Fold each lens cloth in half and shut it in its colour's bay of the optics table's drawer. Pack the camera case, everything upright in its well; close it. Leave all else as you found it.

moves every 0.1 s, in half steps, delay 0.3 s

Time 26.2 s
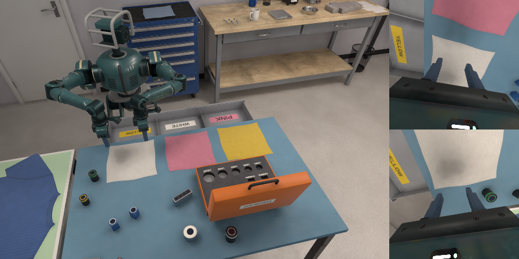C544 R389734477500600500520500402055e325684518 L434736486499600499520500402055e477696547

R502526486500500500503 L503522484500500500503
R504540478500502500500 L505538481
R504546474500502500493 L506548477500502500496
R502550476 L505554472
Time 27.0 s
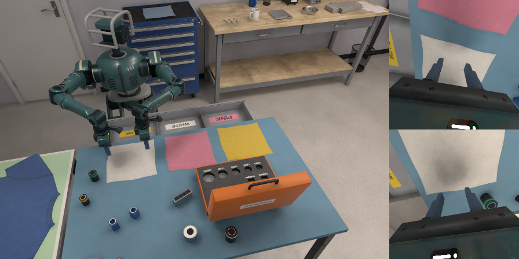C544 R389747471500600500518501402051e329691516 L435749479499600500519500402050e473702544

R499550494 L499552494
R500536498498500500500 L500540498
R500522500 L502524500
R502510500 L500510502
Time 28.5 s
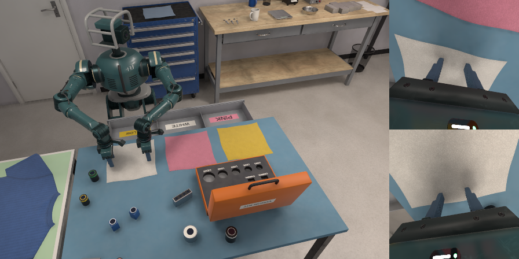C544 R390763468500600500518500402051e331699515 L435764476499600500519500402050e470709543

R502508502500500500497 L500508500
R502510502
hold
hold
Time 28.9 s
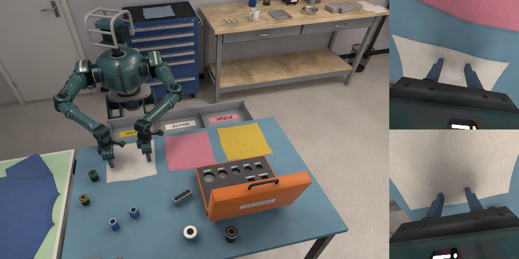C544 R390764468500600500518500402050e331700515 L435766476499600499519499402050e471710543

hold
hold
R502510500500500500494 L500506500500500500492
hold
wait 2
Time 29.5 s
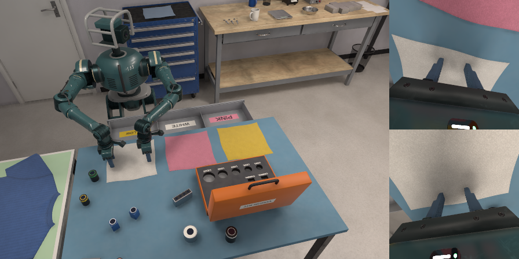C544 R390764468500600500518500402044e331700515 L435766476499600499519499402050e471710543

R502510498500500498493 L500506500500500500493
hold
R500510498
hold
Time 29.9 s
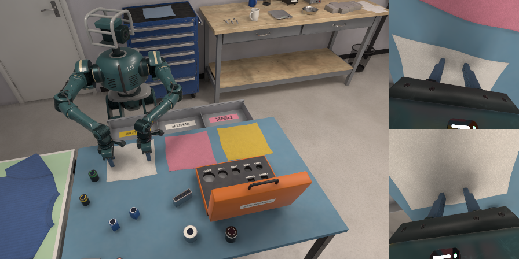C544 R390764468500600500518500402037e331700515 L435766476499600499519500402037e471710543

R500510498500500500492 L502506498500500500493
hold
hold
hold
R500510500500500500493 L500506498500500500493
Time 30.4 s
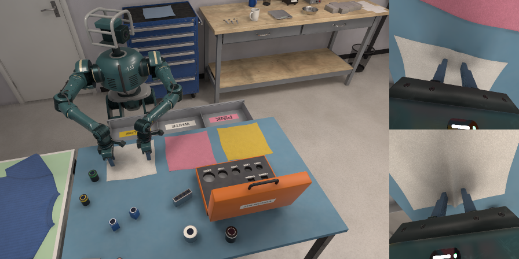C544 R390764468500600500518500402031e331700515 L435766476499600499519499402030e471710543

hold
hold
R500510498
R500510498500500500493 L500506498502500500494
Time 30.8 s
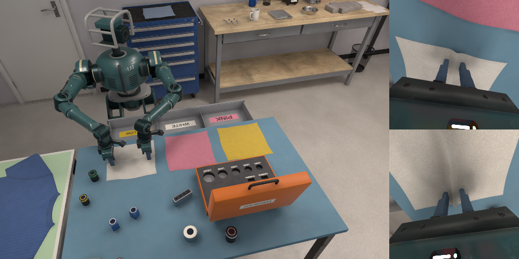C544 R390764468500600500518500402025e331700515 L435766476499600499519499402024e471710543

hold
hold
hold
R500510498500500500492 L500506500500500500493
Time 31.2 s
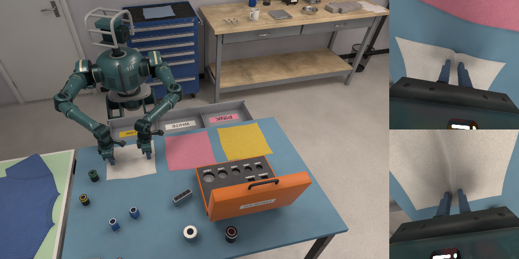C544 R390764468500600500518500402019e331700515 L435766476499600500519500402018e470710543

hold
hold
hold
R500510500500500500496 L500508500502500500496
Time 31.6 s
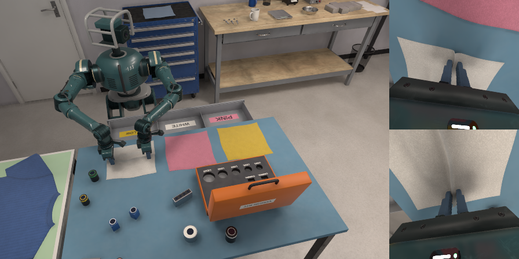C544 R390764468500600500518500402012e331700515 L435766476499600499519499402012e471710543

hold
hold
hold
L500506500500502498495
hold
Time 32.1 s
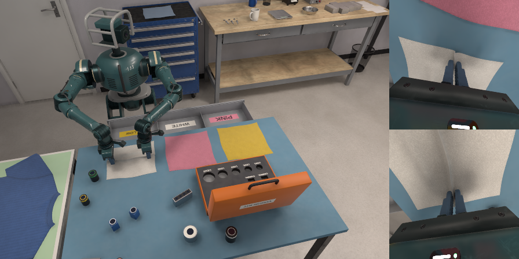C544 R390764468500600499518499402007e331700515 L435766476499600499519500402006e471710543

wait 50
R498502500 L500498500
R498492500 L500490500
R498478500502500500495 L500476500
R498466500 L500466500
